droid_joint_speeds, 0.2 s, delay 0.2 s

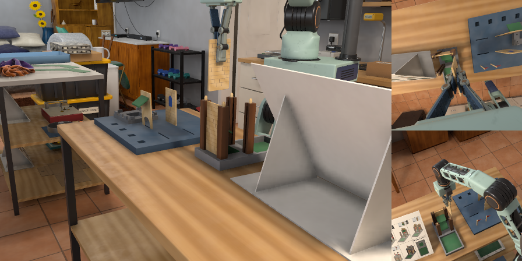R joints -12 27 -10 88 5 65 13, 553 43 1088, 0 0 -100, -20 -98 0, 3. Torso joints 405. Base. Camera 1335 655 1183, -72 -63 -29, -66 75 1

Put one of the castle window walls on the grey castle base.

[-0.01, 0.06, 0.00, 0.06, 0.02, -0.12, 0.05, 1.00, 0.000, 0.000, 0.000, 0.00]
